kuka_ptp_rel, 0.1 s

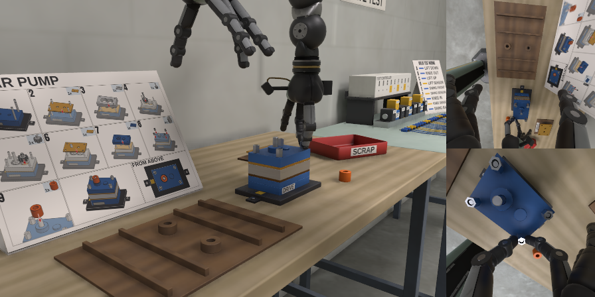R joints 95 10 -127 107 -54 -5 -132, 415 -43 113, 0 0 -100, 72 -70 0, 9, tips 0 -12 145, 23 103 128, 0 14 146, -23 102 130. L joints 113 54 -113 127 -78 7 -19, 426 255 292, 0 0 -100, 100 0 0, 126, tips 0 76 145, 23 -103 129, 0 -74 147, -23 -103 129. Torso joints 924. Base. Camera -32 737 287, 65 -73 -21, -75 -66 -1

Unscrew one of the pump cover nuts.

R: GRIP(0.0)
